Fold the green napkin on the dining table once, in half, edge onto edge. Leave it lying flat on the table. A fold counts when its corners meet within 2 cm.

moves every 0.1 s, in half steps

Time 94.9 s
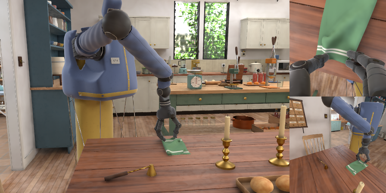C509 R530605580510599503404511475049t500463677i515535678m485534677e469463502

R505508498496500509500i500507501m500510501
R505508498496500509500t500496500i500509500m500511501
R505508498497500507500m500509501
R505508498t500496500i500508500m500509501
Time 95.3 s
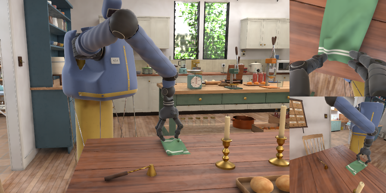C509 R531606580503600501403503475061t500459677i515543678m485543678e475461506

R505506498499500502500t500497500i500503500m500508501
R503506497t500495500m500509501
R505508498i500499500
R505508498500500500500t500495500i500501500m500508500
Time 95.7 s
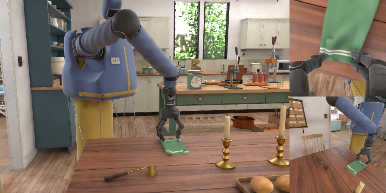C509 R532606580502600501403502475070t500454676i515546678m485548678e476461507

R505506498t500497500m500506500
R504506500t500496500i500503500m500507500
R504508500
R505508498i500502500
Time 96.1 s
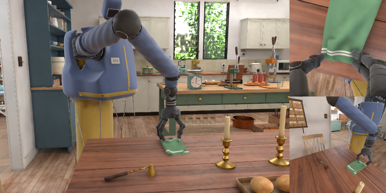C509 R533606581501600501403502475078t500450676i515549678m485554678e478461507

Ri500502500m500502501
R501506498m500500501
Rm500499501
Rm500498500
Ri500499500m500497500
Rm500496500
Rt500501500
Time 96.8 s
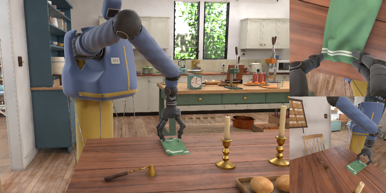C509 R533606581501600501403501475080t500449676i515550678m485553678e478462507

R499504497501500492500t500503500i500498500m500498500
R495502496501500486500t500507500i500495500m500495500
R491502494503500482500t500502500i500497500
R491502494506500481500t500503500i500495500m500495500
